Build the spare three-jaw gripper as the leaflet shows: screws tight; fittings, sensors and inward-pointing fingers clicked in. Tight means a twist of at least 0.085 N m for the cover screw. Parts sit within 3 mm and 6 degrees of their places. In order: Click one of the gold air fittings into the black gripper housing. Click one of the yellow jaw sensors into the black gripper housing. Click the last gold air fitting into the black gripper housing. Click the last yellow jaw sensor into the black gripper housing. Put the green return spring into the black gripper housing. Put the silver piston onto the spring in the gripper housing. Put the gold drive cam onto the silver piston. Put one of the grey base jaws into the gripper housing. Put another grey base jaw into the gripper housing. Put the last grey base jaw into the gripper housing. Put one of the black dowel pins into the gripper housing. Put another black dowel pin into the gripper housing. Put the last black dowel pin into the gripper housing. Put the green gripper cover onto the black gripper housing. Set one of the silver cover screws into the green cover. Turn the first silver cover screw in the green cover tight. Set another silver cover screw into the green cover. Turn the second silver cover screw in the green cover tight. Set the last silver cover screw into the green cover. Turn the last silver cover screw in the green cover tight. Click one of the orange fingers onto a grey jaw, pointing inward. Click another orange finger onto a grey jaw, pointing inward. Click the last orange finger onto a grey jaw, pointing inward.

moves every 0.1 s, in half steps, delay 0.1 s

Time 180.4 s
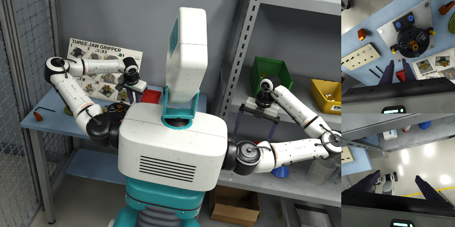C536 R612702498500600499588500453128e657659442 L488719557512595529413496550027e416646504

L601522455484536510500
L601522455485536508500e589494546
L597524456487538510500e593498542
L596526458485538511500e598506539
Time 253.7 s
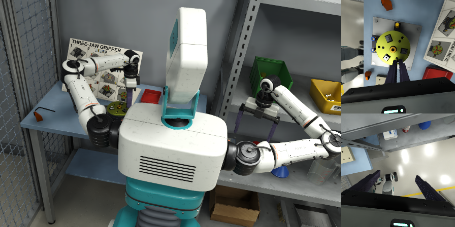C536 R612702498500600499588500453128e657659442 L473724563500600500502500600008e421653510

L500502500500610500500
L500502500500608500500e502500501
L499502502500608500500
L499502502500610500500
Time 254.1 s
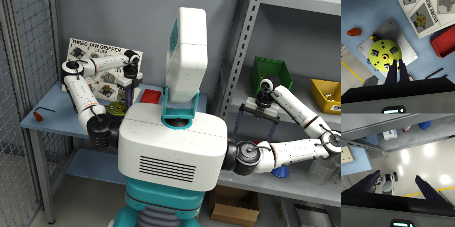C536 R612702498500600499588500453128e657659442 L473724564500600500575500566008e421654510

L499502502500610500500
L499502502500608500500
L499502502500608500500
L499502502500610500500e502500501
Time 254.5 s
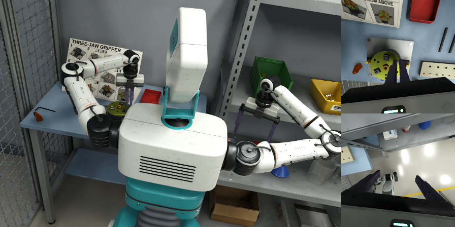C536 R612702498500600499588500453128e657659442 L473724564500600500600500490008e421657510

L500502500502602501500
L500502500502564501500
hold
hold
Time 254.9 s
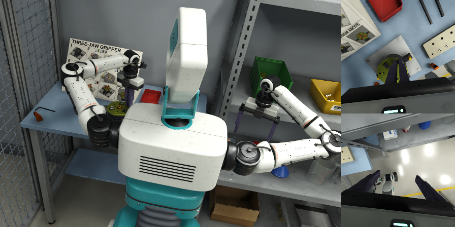C536 R612702498500600499588500453128e657659442 L473724565500600501583501444007e421657510

L500502500500500500500
hold
hold
L500502500500488500514
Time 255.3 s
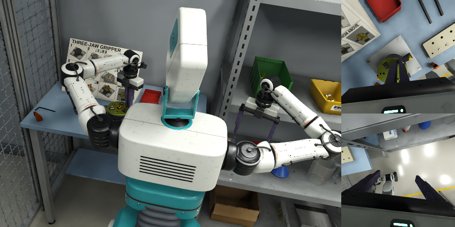C536 R612702498500600499588500453128e657659442 L473724565499600501583501444007e421657510

L500502500500470500508
L500500500500436500500
L500500500498404499500
L500500500498390499500
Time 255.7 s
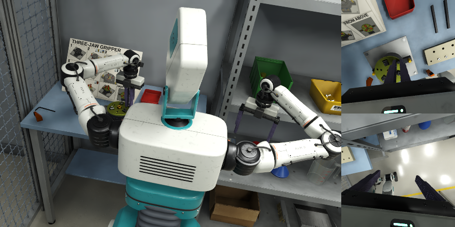C536 R612702498500600499588500453128e657659442 L473724564499600500599501485015e421656510

L500498500500388500500e503488500
L500498500500388500500
L500498500500388500500
L500500500500388500500
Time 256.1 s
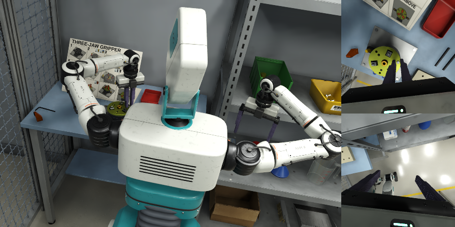C536 R612702498500600499588500453128e657659442 L473724564499600500577501564015e421655510

L500500500500390500500
L500500500500390500500e501490498
L500500500500390500500
L501500498500388500500
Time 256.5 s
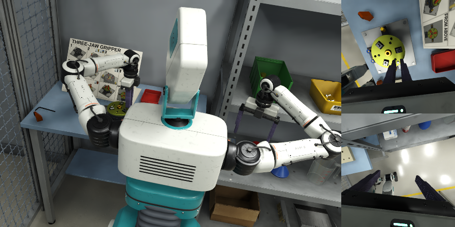C536 R612702498500600499588500453128e657659442 L473724563500600499504501600015e422653510

L500500500501388498500
L502500501501390498500e501488498
L500500500500396500484
L500500500500424500500
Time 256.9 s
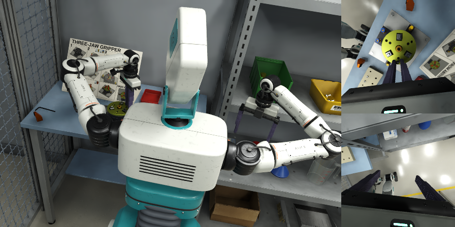C536 R612702498500600499588500453128e657659442 L474724563501600500430501571015e422651510

L499500502500456500500
L500500500500480500500
hold
hold
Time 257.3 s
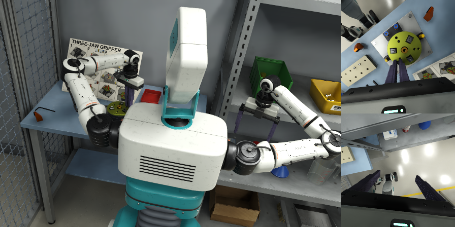C536 R612702498500600499588500453128e657659442 L474724564501600500417501555007e422651510

hold
hold
L500500500500546500500
L500500500500590500500
L500500500500604500500
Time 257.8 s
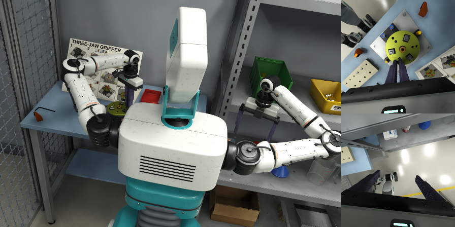C536 R612702498500600499588500453128e657659442 L474724563501600500439501579007e422652510

L500500500500600500500e502502501
L500500500500478500500
hold
hold
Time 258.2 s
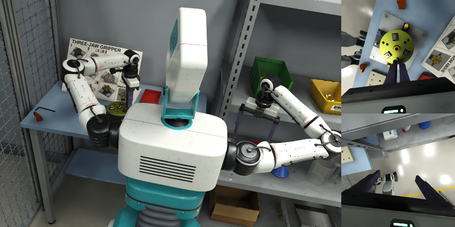C536 R612702498500600499588500453128e657659442 L474724563501600499447501585008e422652510

hold
hold
hold
L500500500500550500500
L497500500500600500500
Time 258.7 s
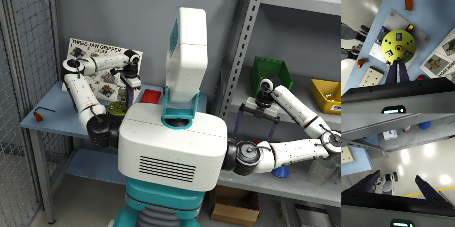C536 R612702498500600499588500453128e657659442 L474724563501600499459501591008e422653510

L497500500500618500500
L499500502500618500500
L502500501500616500500
L502500501500608500500
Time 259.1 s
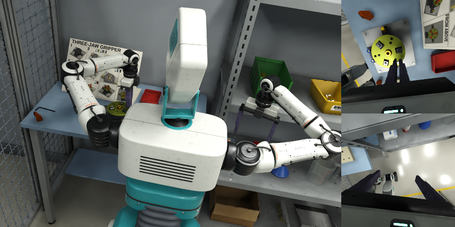C536 R612702498500600499588500453128e657659442 L473724563500600499543501590008e421655510

L500500500500570500500e502498501
L500500500500528500500
hold
hold
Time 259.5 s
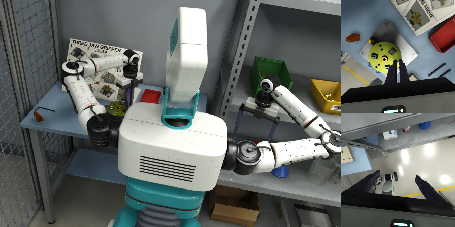C536 R612702498500600499588500453128e657659442 L473724564500600499569501572008e421655510

L500500500500500500515
L500500500500500500508
hold
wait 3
L500496500
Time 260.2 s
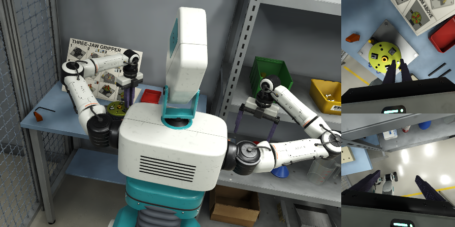C536 R612702498500600499588500453128e657659442 L473724564500600499569501572016e421655510

L500480500500496500500
L504464498500490500510
L524466487500472500500
L547480472500454500500
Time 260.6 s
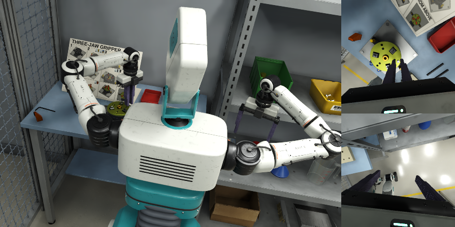C536 R612702498500600499588500453128e657659442 L473719563500600499564501576016e422653510

L568502460500446500500
L578522454500444500500
L583532452500444500500
L584532453500444500500e546492520
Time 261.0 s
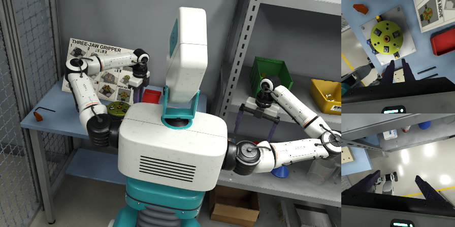C536 R612702498500600499588500453128e657659442 L489721554500600500529501596026e428652513

L584534450498444499500
L582536449498444499500
L576542454500446500500
L563544462500450500500
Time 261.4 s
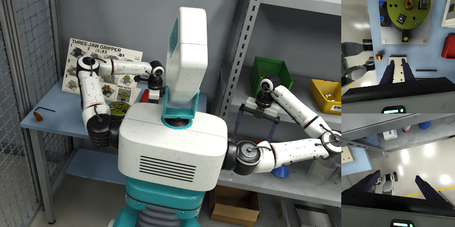C536 R612702498500600499588500453128e657659442 L507728543500600499488501599026e440651518

L539540475500460497500
L516532490500472497500
L503518497
L500506500500496500500
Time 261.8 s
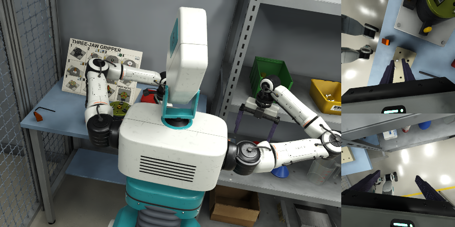C536 R612702498500600499588500453128e657659442 L515736539500600499462501593026e444654519

L500500500
hold
hold
hold
L501508498
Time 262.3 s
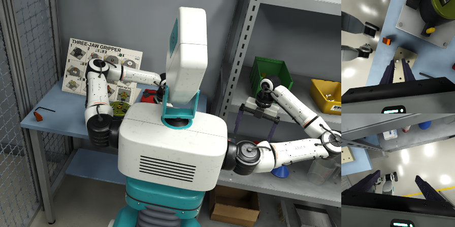C536 R612702498500600499588500453128e657659442 L515737539500600499462501592026e444654519

L501514498
L501516498
L501514498
L500510500
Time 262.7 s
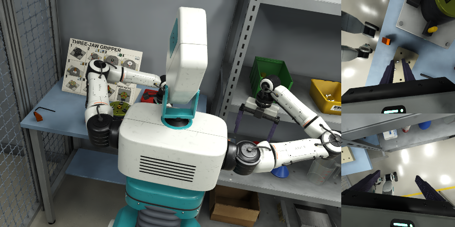C536 R612702498500600499588500453128e657659442 L515740539500600499462501592026e444655520

L500506500
hold
hold
L500500500501500498474
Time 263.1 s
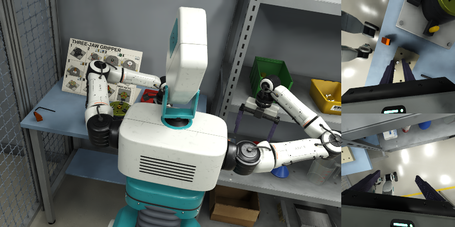C536 R612702498500600499588500453128e657659442 L515740539500600499462501592026e444656520

hold
L500500500500500500500
hold
hold
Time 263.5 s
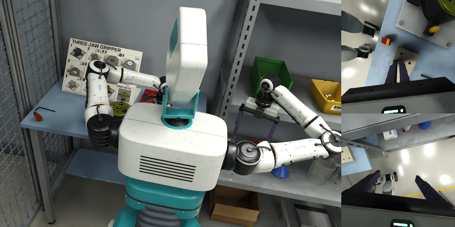C536 R612702498500600499588500453128e657659442 L515740539501600499462501592008e444656520

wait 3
L500480500
L499460502500496500500
L490446502500468500500
L476444503500438500500e480462486
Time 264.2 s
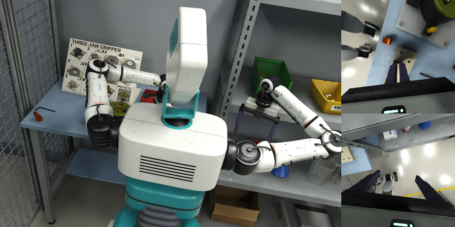C536 R612702498500600499588500453128e657659442 L515735539501600500458501591008e443652519

L450452507499420502500e458464478
L426462511499414502500e439474472
L416468513500412500500e435482469
L419468513500412500500e437482466
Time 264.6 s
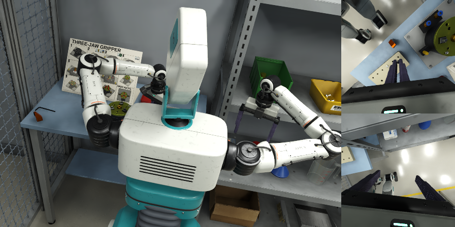C536 R612702498500600499588500453128e657659442 L503725541501600500414501551008e431646513

L419468513499410502500
L419464515499410502500
L416464513499412502500
L413466513499412502500
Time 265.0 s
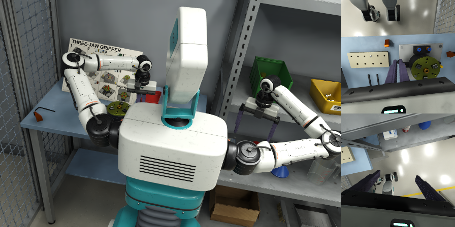C536 R612702498500600499588500453128e657659442 L485717544501600500401501485008e418644505

L413474513499410502500e454492458
L416486510500412500500
L430506509500416500500
L447526507499424502500
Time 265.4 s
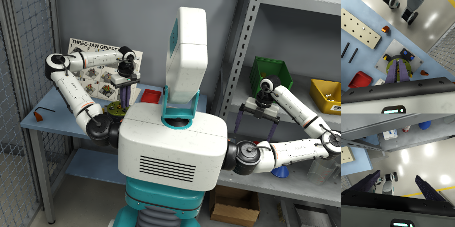C536 R612702498500600499588500453128e657659442 L467713547502600501432502427008e408644496

L471534504500446503500
L490532499500470503500
L498520499500486500500
L500506503500496500500
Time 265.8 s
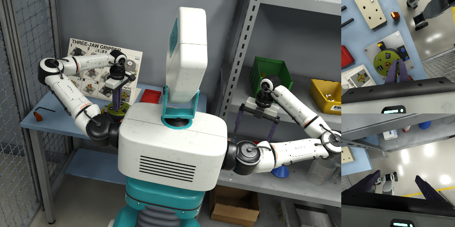C536 R612702498500600499588500453128e657659442 L461720548500600500461500408008e406647495

hold
L500500500
hold
hold
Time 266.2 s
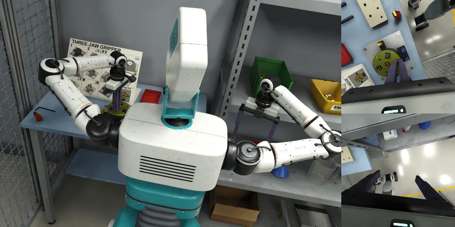C536 R612702498500600499588500453128e657659442 L461720548500600501462501408008e407647495

hold
L500502500
L501506498
L501508498
L500506500
L500506500
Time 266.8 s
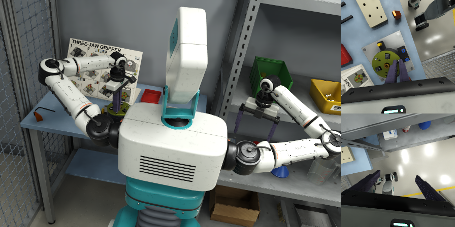C536 R612702498500600499588500453128e657659442 L461721548500600501462501408008e407647496

L500506500
L500506500
L500508500
L502508501
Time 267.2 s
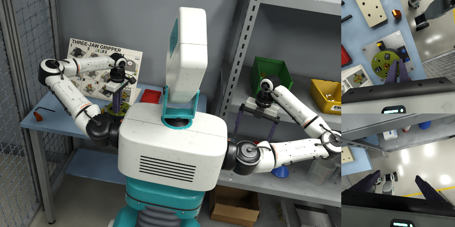C536 R612702498500600499588500453128e657659442 L461722548500600501462501408008e407648496

L502508501
L502508501
L502504501
hold
